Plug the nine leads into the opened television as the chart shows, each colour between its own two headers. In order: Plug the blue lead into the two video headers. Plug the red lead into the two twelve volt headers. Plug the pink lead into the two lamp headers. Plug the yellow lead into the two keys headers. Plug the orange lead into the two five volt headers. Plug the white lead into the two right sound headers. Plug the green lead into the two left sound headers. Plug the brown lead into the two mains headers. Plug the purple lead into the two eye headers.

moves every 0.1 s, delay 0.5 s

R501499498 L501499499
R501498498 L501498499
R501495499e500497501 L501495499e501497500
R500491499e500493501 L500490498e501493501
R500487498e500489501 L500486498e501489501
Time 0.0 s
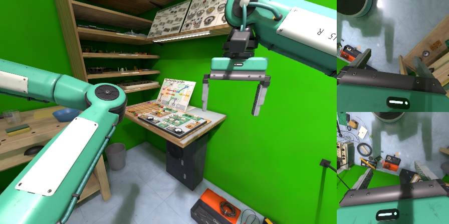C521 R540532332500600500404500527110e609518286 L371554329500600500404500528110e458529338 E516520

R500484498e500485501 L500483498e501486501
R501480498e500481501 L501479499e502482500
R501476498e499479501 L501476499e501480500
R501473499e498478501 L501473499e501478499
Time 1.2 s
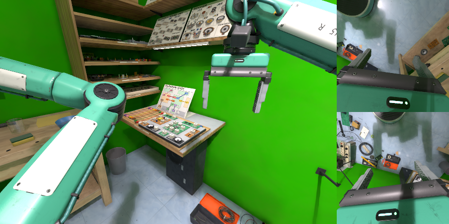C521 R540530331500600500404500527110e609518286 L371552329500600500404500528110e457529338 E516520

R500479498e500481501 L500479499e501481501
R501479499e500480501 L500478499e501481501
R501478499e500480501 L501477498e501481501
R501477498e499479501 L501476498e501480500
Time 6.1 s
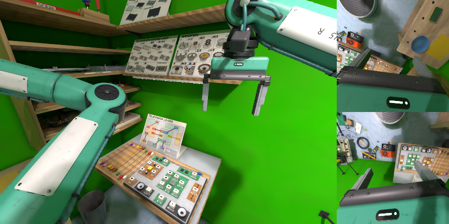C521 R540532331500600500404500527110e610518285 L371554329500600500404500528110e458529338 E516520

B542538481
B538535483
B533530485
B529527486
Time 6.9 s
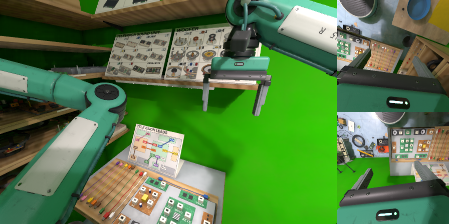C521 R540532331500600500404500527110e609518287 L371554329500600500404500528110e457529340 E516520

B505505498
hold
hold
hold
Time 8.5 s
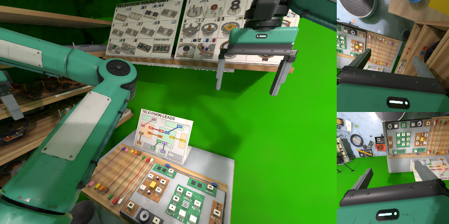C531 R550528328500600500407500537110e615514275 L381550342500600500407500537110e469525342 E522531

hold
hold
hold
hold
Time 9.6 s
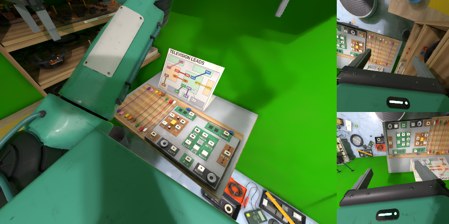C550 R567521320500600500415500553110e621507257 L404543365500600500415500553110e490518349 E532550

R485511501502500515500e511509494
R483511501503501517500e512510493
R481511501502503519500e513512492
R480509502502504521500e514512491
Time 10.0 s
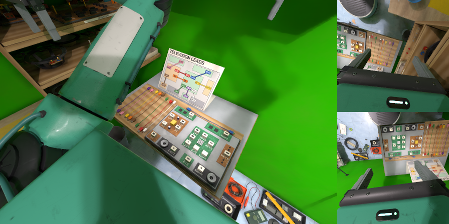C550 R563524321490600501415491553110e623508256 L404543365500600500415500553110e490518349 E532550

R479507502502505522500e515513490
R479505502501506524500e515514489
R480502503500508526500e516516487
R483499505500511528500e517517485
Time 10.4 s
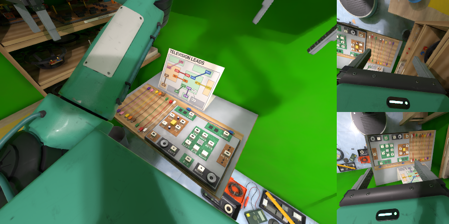C550 R556529323468595505421470553110e627511253 L404543365500600500415500553110e490518349 E532550

R487496507499514529500e517517484
R492494508498515529500e516518484
R498494511497518529500e516519483
R505495515495520530500e515519482
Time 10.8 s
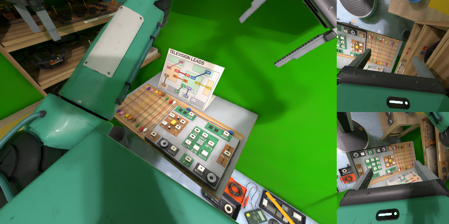C550 R547532324439579510439446558110e633515248 L404543365500600500415500553110e490518349 E532550

R513496517494522529500e514519482
R522500519493525528500e514519479
R530505519491527527500e513519479
R538512519490528526500e512519479
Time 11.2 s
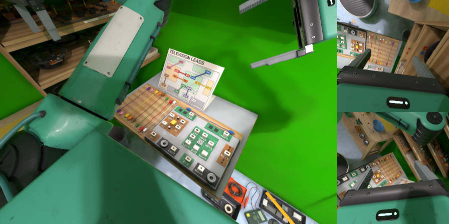C550 R542531328416548524480430568110e640522241 L404543365500600500415500553110e490518349 E532550

R545519517488529524500
R551529514486530522500
R554537509485531520500
R556545502484532518500e507517479
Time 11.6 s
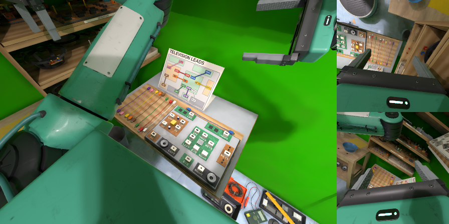C550 R549530337416515551534440573110e646529232 L404543365500600500415500553110e489518349 E532550

R556550494483531515500e507518478
R555557486481530513500
R552559479481529512500
R547560471481528510500e503512481
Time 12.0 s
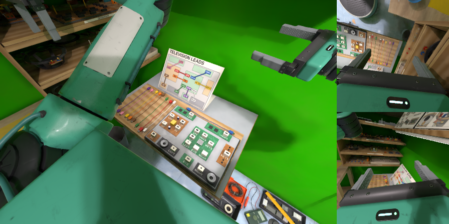C550 R569541344443502582579474556110e651536222 L404543365500600500415500553110e489518349 E532550

R541559464480526507500e502512483
R536557459480524506500e501510484
R531553456480522505500e502508483
R525547454481520504500
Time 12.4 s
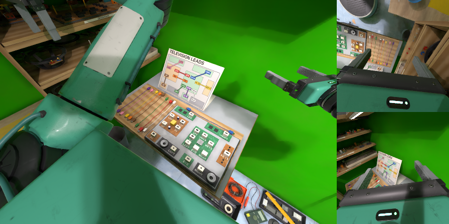C550 R594564341483518597598504517110e654543212 L404543365500600500415500553110e489518350 E532550

R520541454483517503500
R515536456484515502500
R512529459485513501500
R509523464487511500500
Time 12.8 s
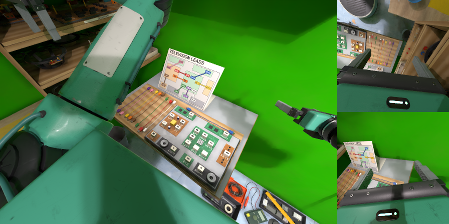C550 R611590325515545588596514477110e655548203 L404543365500600500415500553110e489518350 E532550

R506518470489509500500
R503514476492506500500
R502509482494504500500
R501504489496503500500
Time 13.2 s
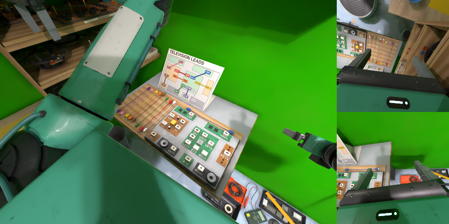C550 R620607306532566568587509451110e656551195 L404543365500600500415500553110e489518350 E532550

R500501495
hold
hold
hold
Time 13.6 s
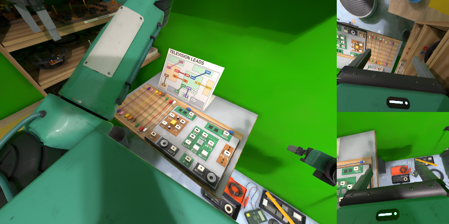C550 R622615294539575554580501440110e655552192 L404543365500600500415500553110e489518350 E532550

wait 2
R499498499
hold
R499498499
hold
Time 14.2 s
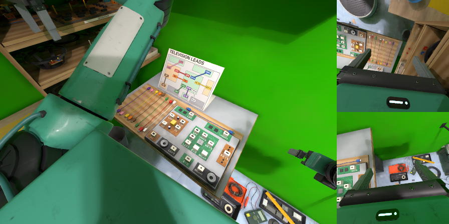C550 R623616292540576551579500439110e655553192 L404543365500600500415500553110e489518350 E532550

hold
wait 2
L498500498500500501500
L496501498499501502500
L494501497499502503500
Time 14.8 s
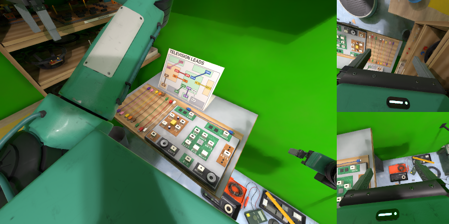C550 R623616292540576551579500439110e655552192 L404543365500600500415500553110e489518350 E532550

L491502497498503505500
L489502496498503506500
L488502495497503507500
L486502493496504508500e501516506
L484502493495505510500e502520507
L483502492494506511500e502519506
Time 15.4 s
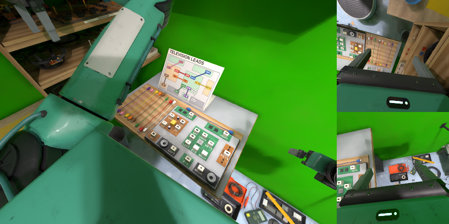C550 R623616292540576551579500439110e655552192 L403543365497600499416498554110e490519350 E532550

L482501491493507511500e502520506
L480499490492507512500e501523507
L479497489491508514500e501526507
L478495488489509515500
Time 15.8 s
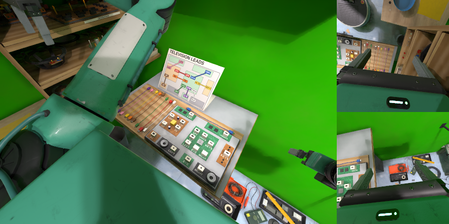C550 R623616292540576551579500439110e655552192 L398544363487599495419492559110e490523352 E532550

L478492488487509515500
L478489488485509516500e500530506
L479486487483510517500e499535506
L480483487481510517500e498536505
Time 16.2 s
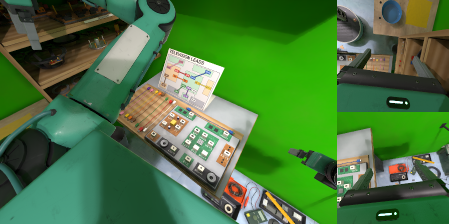C550 R623616292540576551579500439110e655552191 L390545359470594487427486567110e490531355 E532550

L482479487479510517500e497537504
L485474488477510517500e496539503
L488470489474509518500e497540501
L492467491472508518500e495542500
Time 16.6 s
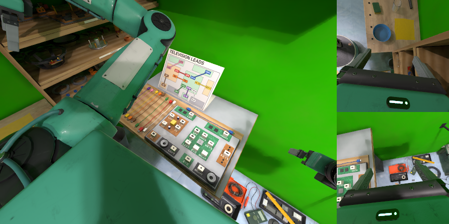C550 R623616292540576551579500439110e655552192 L381542355447581476441485579110e490542357 E532550

L496464494470507518500e495542498
L501461497468506518500e492544497
L508459500466504519500e490545495
L515458505464502519500e489547493
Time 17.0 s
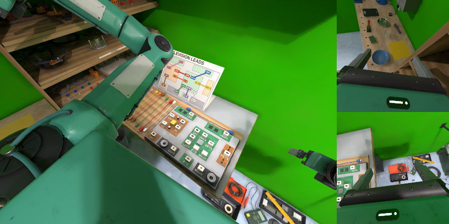C550 R623616292540576551579500439110e655552191 L374533349425555464457499590110e488557359 E532550

L522457510462500520500e486546491
L528458516460498521500e485549488
L533462523459496523500e481548486
L536466529459495524500e477547485
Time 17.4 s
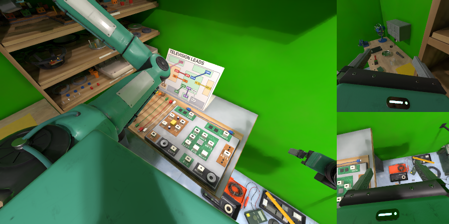C550 R623616292540576551579500439110e655552191 L373517347411515457463529588110e486574359 E532550

L534473535462496525500e474542486
L527480537467498525500e473534488
L517487537472502524500e472526490
L509492534478506522500e471519493
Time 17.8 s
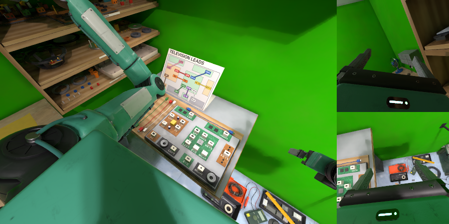C550 R623616292540576551579500439110e655552191 L380501351412472462453558567110e481593355 E532550

L503495528483509520500
L499496522486512519500e472509498
L499497514489514519500e473505499
L500498505492514520500e473503500
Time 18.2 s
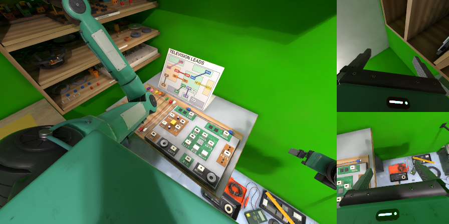C550 R623616292540576551579500439110e655552191 L396487366435425491425562522110e471609350 E532550

L504500498494514521500e473502500
L508501491495514523500e472501500
L515504485496515524500e473500499
L524509483497518525500e474501497
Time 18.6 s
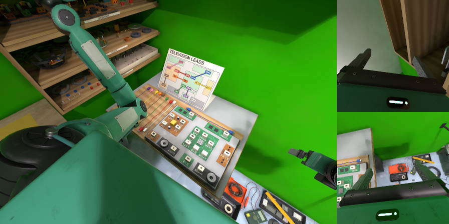C550 R623616292540576551579500439110e655552191 L399485380462410520411542517110e459615348 E532550

L537515488494525526500e476502496
L557525503486538525500e479505494
L571533522475546519500e486509491
L575538535467545511500e495511490
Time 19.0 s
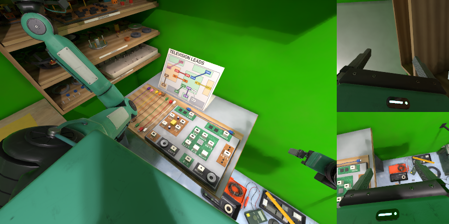C550 R623616292540576551579500439110e656552191 L401485381492406533407519531110e448616348 E532550

L574541539462541506500e500512490
L574544539459537504500e502513490
L574547535457533503500e503512490
L574551530455529503500e504512490
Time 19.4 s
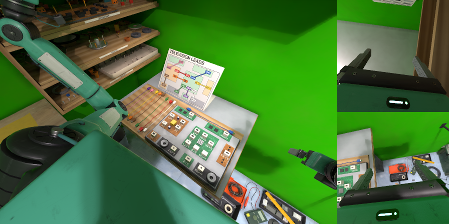C550 R623616292540576551579500439110e656552192 L418492377545418535427489567110e438618346 E532550

L576556525454527504500e503511491
L578559519453524505500e502510491
L578562512453521507500e500508492
L581566504454518509500e497506494
